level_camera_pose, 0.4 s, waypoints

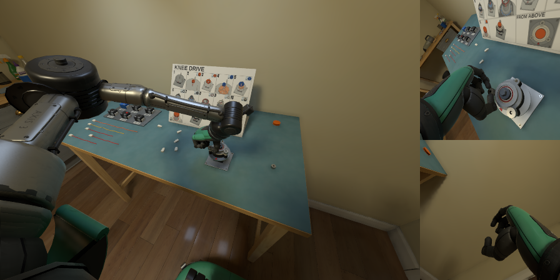R 555 322 121, 54 71 45, 8 -58 81, 15, tips 17 26 107, 17 68 108, 6 43 74, -10 40 66, -21 39 60. L -21 385 368, -2 100 0, 70 1 -72, 4, tips 17 -33 106, 20 -61 107, 6 -44 71, -10 -41 63, -21 -39 57. Base. Head 22 36. Camera 454, -3 67 74, 100 5 0
R639581280554571545508442581015t500500500i500500500m500500500r500500500l500500500 L495596342498600500570501428004t500500500i500500500m500500500r500500500l500500500 B500500500 E500500

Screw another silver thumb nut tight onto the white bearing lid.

R639580280554571545509442581014i500499500m500500499 L495597343498600500487500401000t503482490i501517491m500500496r500500496l501500496
